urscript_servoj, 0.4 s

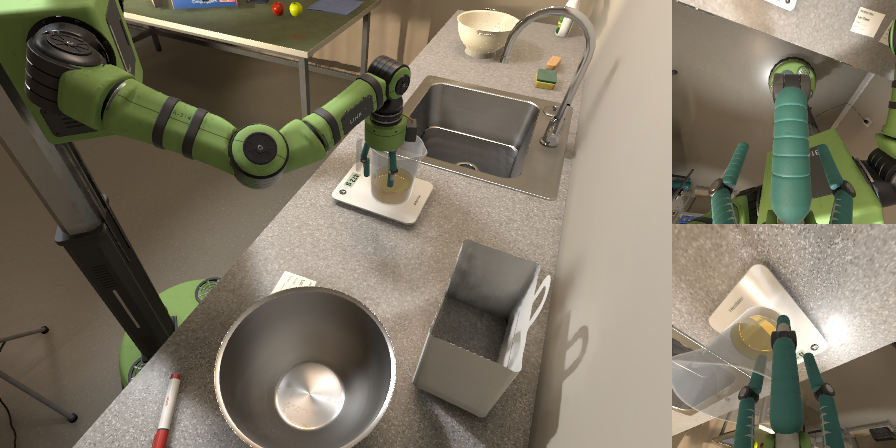R joints 62 29 -46 68 57 -100 78, 595 -240 118, 7 5 -100, -80 -59 -9, 57. L joints 123 3 -75 83 -57 109 -90, 346 -56 450, 0 0 -100, 0 -100 0, 102. Torso joints 855. Camera 274 -881 673, 22 67 -71, 95 -31 0
servoj([1.0794, 0.5133, -0.8068, 1.1841, 0.9891, -1.7433, 1.3638]) # right
rq_move(112) # right
servoj([2.1509, 0.0558, -1.3019, 1.4410, -1.0023, 1.8957, -1.5773]) # left
rq_move(0) # left
set_torso([0.855])

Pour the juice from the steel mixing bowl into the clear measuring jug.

servoj([1.1320, 0.5288, -0.8146, 1.2117, 1.0275, -1.7969, 1.3872]) # right
rq_move(90) # right
servoj([2.1493, 0.0573, -1.3026, 1.4455, -1.0028, 1.8934, -1.5756]) # left
set_torso([0.856])
